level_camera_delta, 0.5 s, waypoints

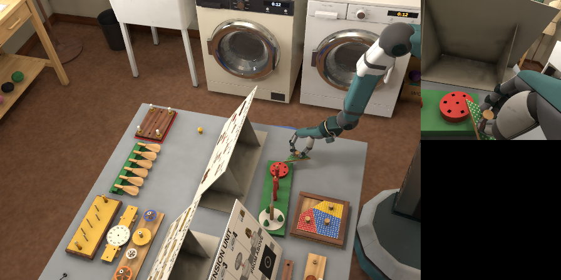R 201 1334 1041, -34 89 -32, -78 -7 63, 10, tips 15 35 124, 24 59 125, 6 60 125. Base. Camera 2218, -8 76 65, 100 10 0

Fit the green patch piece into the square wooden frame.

R514506376506470499497t500501500i500499500m500498500
